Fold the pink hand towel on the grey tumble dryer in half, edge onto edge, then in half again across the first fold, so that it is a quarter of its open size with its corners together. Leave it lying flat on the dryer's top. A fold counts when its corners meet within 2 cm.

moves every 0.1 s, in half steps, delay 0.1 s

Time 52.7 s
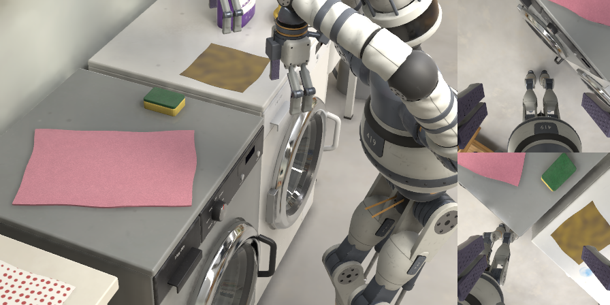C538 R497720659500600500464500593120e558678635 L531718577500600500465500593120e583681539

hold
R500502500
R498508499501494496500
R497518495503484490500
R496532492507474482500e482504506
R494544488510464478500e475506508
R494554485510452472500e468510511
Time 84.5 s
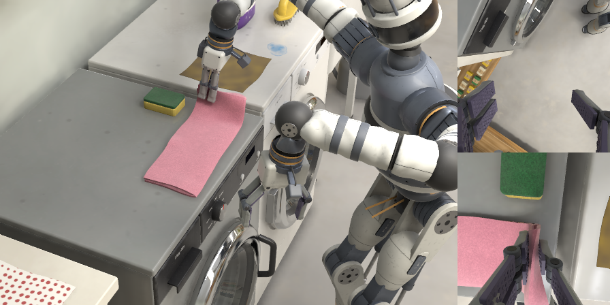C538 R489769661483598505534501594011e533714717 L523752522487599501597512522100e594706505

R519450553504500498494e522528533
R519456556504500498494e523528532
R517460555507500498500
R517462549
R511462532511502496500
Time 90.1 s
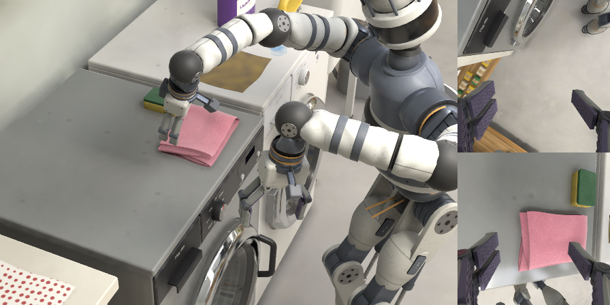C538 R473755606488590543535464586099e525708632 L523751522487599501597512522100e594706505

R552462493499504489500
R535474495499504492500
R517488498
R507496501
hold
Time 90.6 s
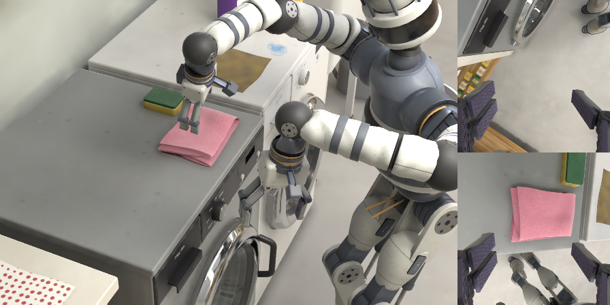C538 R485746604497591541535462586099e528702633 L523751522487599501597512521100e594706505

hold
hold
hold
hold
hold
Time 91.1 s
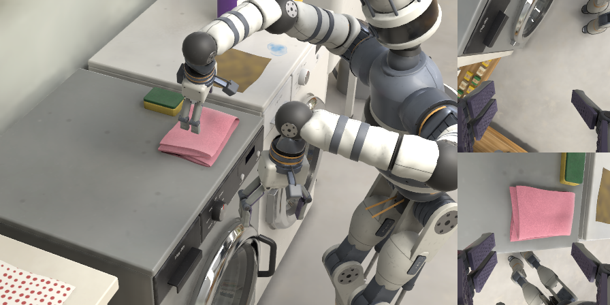C538 R485746604498591541535462586099e528702633 L523751522487599501597512521100e595706505

hold
hold
hold
hold
hold
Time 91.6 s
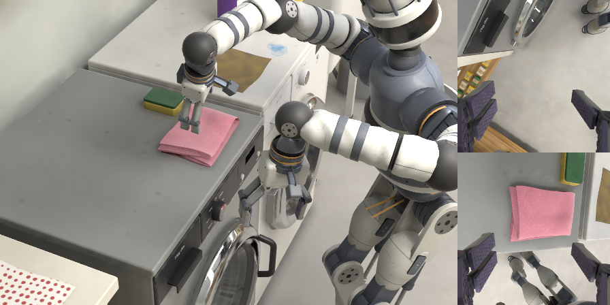C538 R485746605498591541535462586099e528702633 L523751522487599501597512521100e595706505

done
